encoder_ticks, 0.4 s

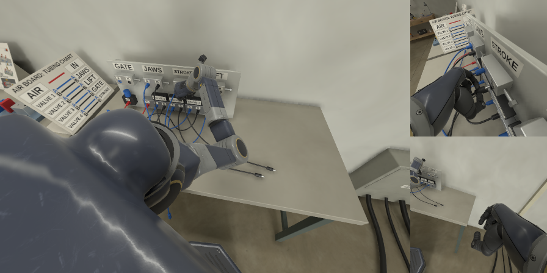R joints 85 85 -43 61 119 -109 -33, 381 -474 1271, 1 45 -90, 82 51 26, 10, tips 17 29 106, 18 64 108, 6 44 74, -10 40 66, -21 39 59. L joints 8 56 54 75 -70 -73 74, 443 634 1030, 33 27 -90, 63 -77 0, 2, tips 19 -34 106, 20 -58 108, 7 -45 63, -10 -43 56, -22 -42 51. Torso joints 659. Base. Head 50 50. Camera 83 58 1516, 41 49 -77, 77 -64 0
3015,3011,1554,2748,3406,810,1676,10,17,29,106,18,64,108,6,44,74,-10,40,66,-21,39,59,2139,2681,2659,2902,1253,1216,2889,2,19,-34,106,20,-58,108,7,-45,63,-10,-43,56,-22,-42,51,659,0,0,2048,2617,2616

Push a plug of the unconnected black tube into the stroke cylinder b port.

3015,3011,1554,2748,3406,810,1676,9,17,30,106,18,64,108,6,44,74,-10,40,66,-22,40,59,2152,2690,2654,2877,1249,1222,2900,0,20,-44,101,21,-48,102,7,-45,62,-10,-43,56,-21,-42,51,659,0,0,2048,2615,2616
